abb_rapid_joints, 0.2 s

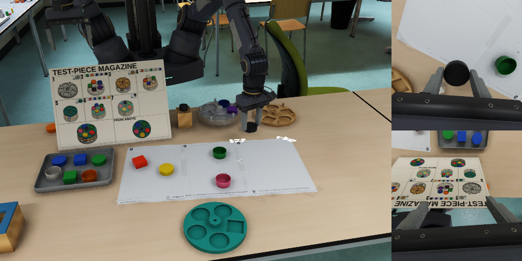R joints 0 -4 2 107 -20 78 6, 344 -283 367, 0 0 -100, 0 -100 0, 110. L joints 0 56 -17 73 -7 49 10, 579 282 89, 0 0 -100, 25 -97 0, 48. Torso joints 527. Base. Camera 1547 -141 722, -83 19 -53, 24 97 -3
T_ROB_R: MoveAbsJ [0.3,-3.6,2.2,106.9,-20.3,78.1,6.4], vmax, fine, tool0;
T_ROB_R: g_MoveTo 110.0;
T_ROB_L: MoveAbsJ [-0.2,55.9,-16.9,72.9,-7.5,49.0,10.0], vmax, fine, tool0;
T_ROB_L: g_MoveTo 48.4;
Set_torso [527.2];
Set_base [0.0,0.0,0.0];

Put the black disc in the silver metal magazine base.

T_ROB_L: MoveAbsJ [-2.5,50.2,-17.1,85.2,-9.7,43.6,8.1], vmax, fine, tool0;
T_ROB_L: g_MoveTo 45.7;
